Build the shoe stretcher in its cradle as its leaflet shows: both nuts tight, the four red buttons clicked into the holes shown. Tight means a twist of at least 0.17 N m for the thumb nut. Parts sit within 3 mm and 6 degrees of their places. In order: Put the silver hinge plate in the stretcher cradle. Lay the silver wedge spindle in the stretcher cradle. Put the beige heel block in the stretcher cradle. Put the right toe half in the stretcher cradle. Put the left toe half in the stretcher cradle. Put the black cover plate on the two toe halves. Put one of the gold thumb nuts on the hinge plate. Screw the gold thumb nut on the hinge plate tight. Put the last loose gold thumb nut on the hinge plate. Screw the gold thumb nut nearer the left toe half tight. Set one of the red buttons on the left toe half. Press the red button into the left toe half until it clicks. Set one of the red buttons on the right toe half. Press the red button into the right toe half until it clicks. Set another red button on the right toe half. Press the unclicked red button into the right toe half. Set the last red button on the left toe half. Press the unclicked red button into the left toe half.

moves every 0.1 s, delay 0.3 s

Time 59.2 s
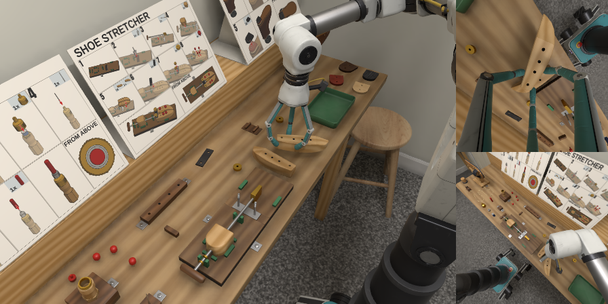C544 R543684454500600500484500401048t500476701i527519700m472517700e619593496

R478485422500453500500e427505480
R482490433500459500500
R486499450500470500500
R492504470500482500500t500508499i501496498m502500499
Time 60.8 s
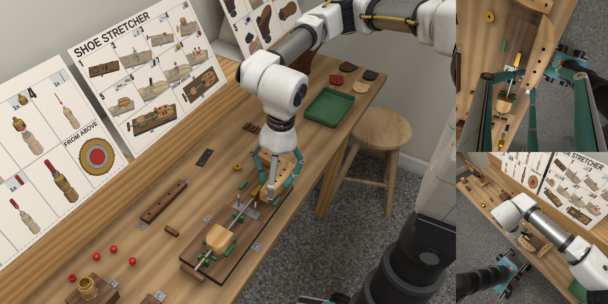C544 R529679409500600501573501432047t500477700i528518700m473518700e575601483

Rt500522493i495485496m504489498
R497501498
hold
Rt500507499i500496499m502498500
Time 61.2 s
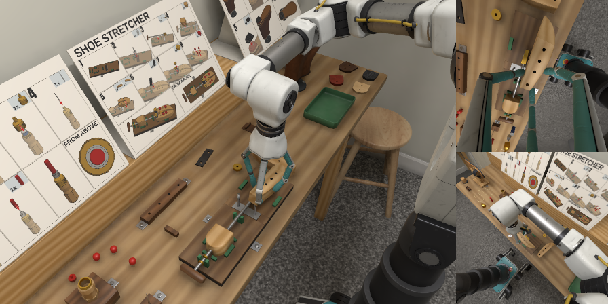C544 R523681408498600503571504430047t500476700i527518701m472516699e570602480

Rt500510499i500494499m502497500
Rt500513498i499491498m503496500
R501499499500499499500t500517497i498488498m503492500
R501499499501497498500t500519495i496486498m503489500
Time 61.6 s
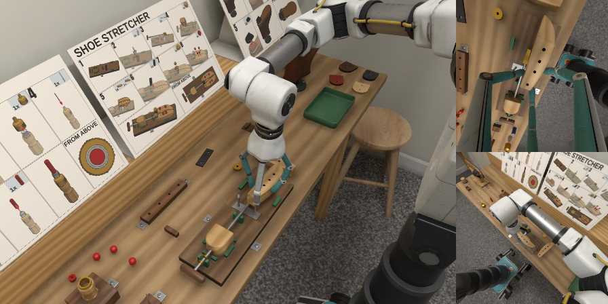C544 R522681407498600504571504430047t500476700i527518700m472517699e570602480

R501499498501496498500t500521494i494484498m502486499
R501499498501495498500
R501500498501496498500
R501501499t500504498i498497500m499497499
